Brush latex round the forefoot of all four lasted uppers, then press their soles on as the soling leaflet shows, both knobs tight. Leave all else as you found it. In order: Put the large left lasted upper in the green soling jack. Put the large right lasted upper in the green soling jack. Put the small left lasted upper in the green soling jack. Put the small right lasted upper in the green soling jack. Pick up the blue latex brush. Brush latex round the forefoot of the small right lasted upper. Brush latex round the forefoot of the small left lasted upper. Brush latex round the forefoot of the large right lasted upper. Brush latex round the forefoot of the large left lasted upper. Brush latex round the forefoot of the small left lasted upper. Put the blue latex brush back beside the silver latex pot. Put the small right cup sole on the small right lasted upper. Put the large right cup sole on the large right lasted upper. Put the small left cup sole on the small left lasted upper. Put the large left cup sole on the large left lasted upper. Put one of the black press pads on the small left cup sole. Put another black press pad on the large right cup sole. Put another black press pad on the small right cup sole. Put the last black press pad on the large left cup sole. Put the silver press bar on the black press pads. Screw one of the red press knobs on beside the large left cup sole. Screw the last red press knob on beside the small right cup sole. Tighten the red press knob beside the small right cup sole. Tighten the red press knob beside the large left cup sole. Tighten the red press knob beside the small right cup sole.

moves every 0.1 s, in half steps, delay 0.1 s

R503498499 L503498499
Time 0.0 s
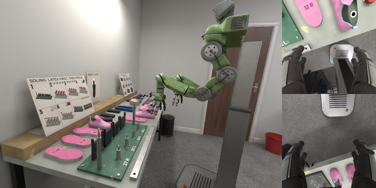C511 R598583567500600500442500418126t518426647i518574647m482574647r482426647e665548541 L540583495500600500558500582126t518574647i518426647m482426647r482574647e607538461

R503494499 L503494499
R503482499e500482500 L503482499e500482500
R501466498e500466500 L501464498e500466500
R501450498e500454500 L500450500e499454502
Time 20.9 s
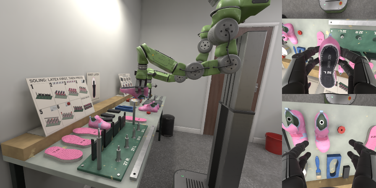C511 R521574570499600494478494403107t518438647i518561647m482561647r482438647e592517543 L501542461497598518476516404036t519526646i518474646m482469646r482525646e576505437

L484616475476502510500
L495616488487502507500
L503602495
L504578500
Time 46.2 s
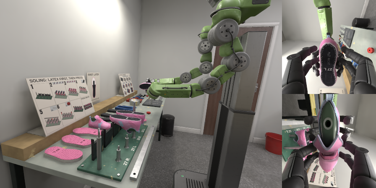C511 R519536508475500403500400500042t518473646i518531646m482533646r482464646e603516539 L532536504513502599502600498059t519538647i518462647m482462647r482537647e599520431

Lt500495500i500505500m500505500r500495500
Lt500495500i500505500m500505500r500495500
Lt500495500i500505500m500505500r500495500
Lt500495500i500505500m500505500r500495500
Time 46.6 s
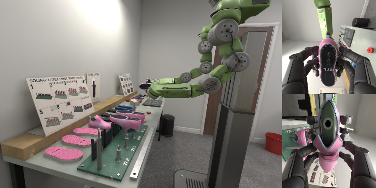C511 R519536508475500403500400500042t518473646i518531646m482533646r482464646e603516538 L532536504513501599501600498048t519532647i518468647m482468647r482532647e599520431

Lt500495500i500506500m500500499r500495500
Lt500495500i500506500m500499500r500495500
Lt500495500i500506500r500495500
Lt500501500i500501500r500495500
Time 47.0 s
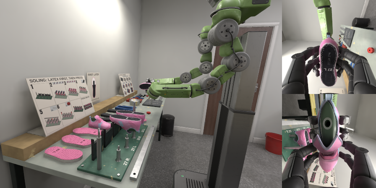C511 R519536508475500403500400500042t518473646i518531646m482533646r482464646e603516538 L532536504513502599501600498038t519526647i518472647m482468647r482526647e599520431

Lt500499500i500503499m500502500r500498500
Lt500494498i500510497m500508498r500493498
Lt500489497i500516495m500515496r500486495
Rt500505498i499494499m499494499r499509498 L503498499t500487496i500520494m500518495r500482494
Rt500502500i500498500m500498500r500503500 L503496499
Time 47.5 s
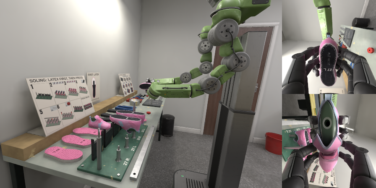C511 R519536508475500403500400500041t518473646i518530646m482532646r482465646e603516538 L532536504513502599502600498034t519525646i518474646m482470646r482524646e599520431

R503496499t500499500i500501500m500501500r500499500 Li500518495m500515497
R503494499t500498500i500502500m500502500r500497500 L503494499i500516495
R503494499t500498500i500503500m500503500r500497500
R503494499t500497500i500504500m500504500r500497500 L501494498
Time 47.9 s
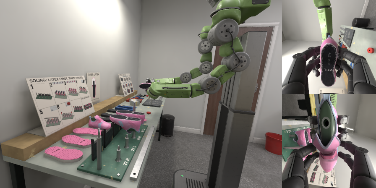C511 R519535508475500403500400500044t518471646i518531646m482533646r482463646e603516538 L532536504513502599502600498033t519524646i518476646m482472646r482523646e599520431

Rt500492500i500506500m500506500r500494500 L501494498
R503496499t500485500i500511500m500511500r500489500 L501492498
R504496505t500483500i500516500m500516500r500485500 L503494499
R511496534t500487500m500512500r500489500
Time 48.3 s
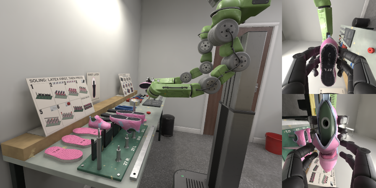C511 R519535508475500403500400500064t518459646i518539646m482542646r482455646e603515538 L532535504513502599502600498033t519524646i518476646m482472646r482523646e599520431

R519498565t500494500i500508500m500506500r500496500 L501498494497500501500
R527500595505500498500r500501500 L490502474487500502500
R529504608515498497500r500502500 L476506445476502505500
R524512596536498493500r500502500 L461510419466502508500
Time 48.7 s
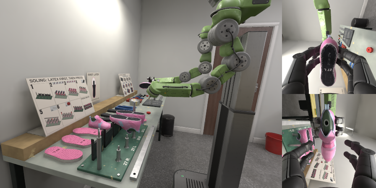C511 R523535523475503403499400498083t518451646i518549646m482550646r482448646e602513545 L531535501513507599501600492033t519525646i518476646m482472646r482523646e598519431

R517518571555498487500 L451512399456502510500
R514520553566500484500 L446514387451502509500
R511520545567500482500 L445514385449504510500
R512522544567500482500 L445516385448504512500
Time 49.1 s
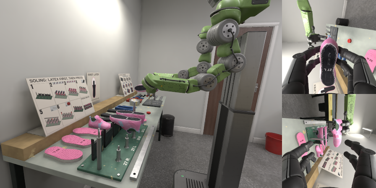C511 R526540538477540411490408461083t518450646i518550646m482550646r482450646e603509547 L520540481513537592495593463033t519525646i518476646m482471646r482523646e588514429

R512522544567500482500 L445516385448504512500
R512524544567500482500 L444516387448504512500
R511524545567498482500 L444514387447502514500
R510526544567498482500 L448516388447502514500
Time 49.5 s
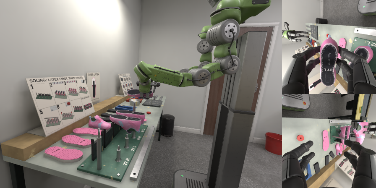C511 R528546548484578439480437424083t518450646i518550646m482550646r482450646e602508544 L509544457512568572487573433033t519524646i518476646m482471646r482523646e576508425

R511524543566500484500 L448518388447502514500
R511524538563500485500e497510473 L448516388448504515500e457488487
R512524536559500485500 L446516387448504515500
R509518528545500489500 L448516388448502515500
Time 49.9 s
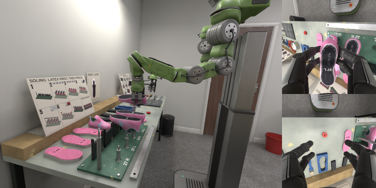C511 R530552558495598480476479405083t518450646i518550646m482550646r482450646e602510539 L498549433506590544480544413033t519524646i518476646m482471646r482523646e567506422

R507514520532500492500 L448520391447502516500
R504508509518498496500 L451532399450502516500
L457550412457502515500
L473570442471502511500
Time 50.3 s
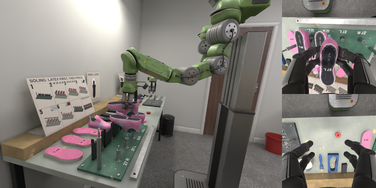C511 R531554562500600500476500403083t518450646i518550646m482550646r482450646e602512537 L487556411498599512476511404032t519524646i518476646m482471646r482523646e561511420

L491582472484502507500
L499572493
L503552499
R503500502 L503526502
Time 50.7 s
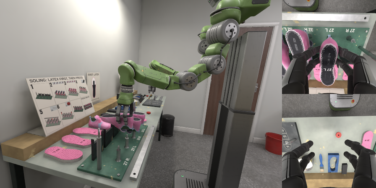C511 R531554562500600500476500403083t518450646i518550646m482550646r482450646e602512537 L484571405495600503475501403032t519524646i518476646m482471646r482523646e562517420

L503508502
hold
hold
hold
